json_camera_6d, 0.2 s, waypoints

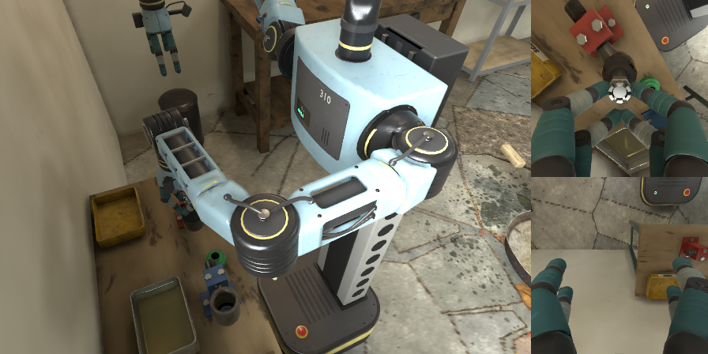R -271 -321 920, 0 69 72, 41 66 -63, 112, tips 19 -66 131, 19 66 131, -19 66 131, -19 -66 131. L -188 63 798, 0 69 72, 97 17 -17, 18, tips 18 17 130, 19 -17 131, -19 -3 131, -19 7 131. Base. Camera 778, 0 -69 -72
{"right": {"position": [-0.271, -0.321, 0.920], "rotation": [0.914, -0.295, 0.280, 0.407, 0.660, -0.632], "gripper": 0.112, "thumb": [0.019, -0.066, 0.131], "index": [0.019, 0.066, 0.131], "middle": [-0.019, 0.066, 0.131], "ring": [-0.019, -0.066, 0.131]}, "left": {"position": [-0.188, 0.063, 0.798], "rotation": [0.236, -0.700, 0.674, 0.972, 0.167, -0.167], "gripper": 0.018, "thumb": [0.018, 0.017, 0.130], "index": [0.019, -0.017, 0.131], "middle": [-0.019, -0.003, 0.131], "ring": [-0.019, 0.007, 0.131]}, "base": [0.000, 0.000, 0.000]}

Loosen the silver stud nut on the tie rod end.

{"right": {"position": [-0.271, -0.321, 0.919], "rotation": [0.914, -0.294, 0.281, 0.407, 0.661, -0.631], "gripper": 0.112, "thumb": [0.019, -0.066, 0.131], "index": [0.019, 0.066, 0.131], "middle": [-0.019, 0.066, 0.131], "ring": [-0.019, -0.066, 0.131]}, "left": {"position": [-0.183, 0.063, 0.798], "rotation": [0.043, -0.719, 0.693, 0.999, 0.030, -0.031], "gripper": 0.003, "thumb": [0.018, 0.004, 0.125], "index": [0.019, 0.005, 0.121], "middle": [-0.019, 0.018, 0.118], "ring": [-0.019, -0.014, 0.118]}, "base": [0.000, 0.000, 0.000]}
